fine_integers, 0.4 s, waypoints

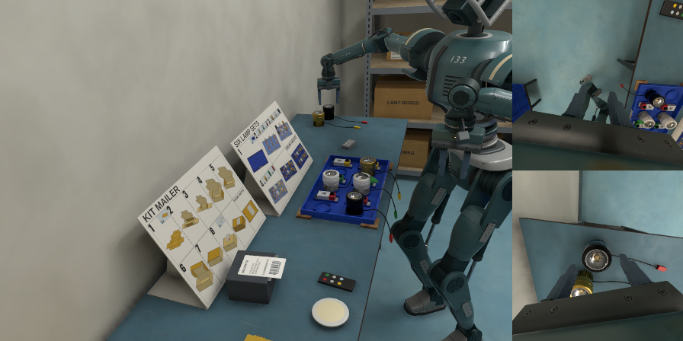R 204 -755 894, 1 0 -100, -96 28 -1, 77. L 310 335 1058, 0 0 -100, 70 -71 0, 39. Base. Camera 968 1135 1605, -16 -87 -47, -97 23 -10
20442,-75516,89402,-18901,25071,-97,7679,31007,33510,105756,-29043,-11946,-14,3901,0,0,0

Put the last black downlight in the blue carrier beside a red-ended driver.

20637,-75659,85152,-18926,25111,4,7379,31015,33502,105757,-29042,-11945,-13,3901,16,-5,-3
